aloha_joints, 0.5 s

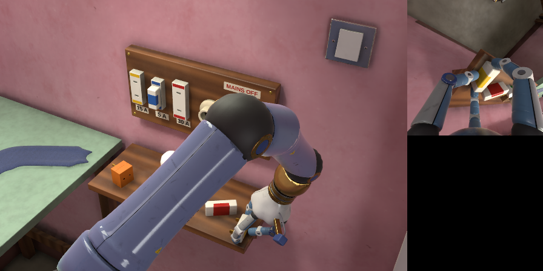R joints 30 52 13 90 13 49 -122, 541 -93 815, -1 37 -93, -3 93 37, 43, tips 0 -1 142, 38 20 148, -39 21 148. Torso joints 530. Camera -210 -335 1672, 72 35 -60, 43 -90 0
[0.528, 0.902, 0.229, 1.564, 0.233, 0.851, -2.138, 0.30, 0.000, -0.001, 0.142, 0.038, 0.020, 0.148, -0.039, 0.021, 0.148, 0.530]

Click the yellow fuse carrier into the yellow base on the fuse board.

[0.545, 0.826, 0.237, 1.624, 0.234, 0.867, -2.134, 0.19, 0.000, -0.001, 0.142, 0.026, 0.016, 0.147, -0.028, 0.016, 0.147, 0.530]
